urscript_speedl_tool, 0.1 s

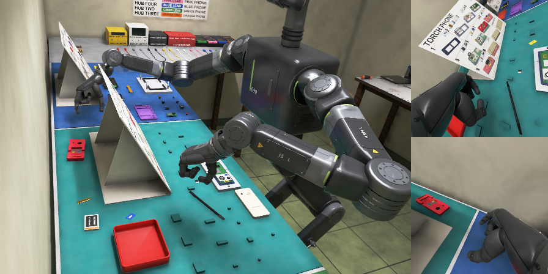R -382 577 1209, 16 92 -35, -92 1 -39, 48, tips 15 3 124, 15 90 126, 6 43 74, -10 40 66, -21 39 59. L 36 526 735, 0 100 0, 89 0 -46, 4, tips 17 -33 107, 18 -61 108, 6 -43 74, -10 -40 66, -21 -39 59. Base. Camera 634, 6 47 88, 99 -12 0

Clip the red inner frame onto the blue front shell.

speedl(in_tool([0.109, 0.092, 0.114, -0.01, 0.56, 0.10]), a=5) # right
rq_move(125) # right
set_thumb([0.000, 0.000, 0.000]) # right
set_index([0.000, 0.000, 0.000]) # right
set_middle([0.000, 0.000, 0.000]) # right
set_ring([0.000, 0.000, 0.000]) # right
set_little([0.000, 0.000, 0.000]) # right
speedl(in_tool([0.000, 0.000, 0.000, 0.00, 0.00, 0.00]), a=5) # left
rq_move(245) # left
set_thumb([0.000, 0.000, 0.000]) # left
set_index([0.000, 0.000, 0.000]) # left
set_middle([0.000, 0.000, 0.000]) # left
set_ring([0.000, 0.000, 0.000]) # left
set_little([0.000, 0.000, 0.000]) # left
set_base([0.000, 0.000, 0.00])
